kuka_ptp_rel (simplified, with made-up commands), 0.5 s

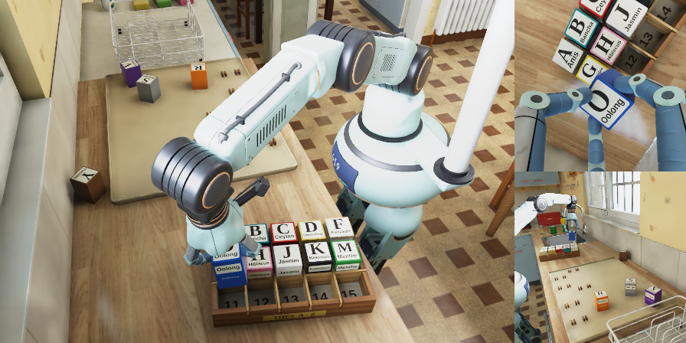R joints -37 55 40 -8 99 -43, 504 341 176, -17 -25 -95, 15 95 -28, 38, tips 0 -19 142, 30 9 145, -30 9 145. Torso joints 322. Base. Camera 577 780 764, -21 -70 -68, -96 28 0

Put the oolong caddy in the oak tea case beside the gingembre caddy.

PTP_REL {A1 -0.21, A2 1.55, A3 -0.86, A4 -0.33, A5 -0.88, A6 -0.22}
GRIP(23.5)
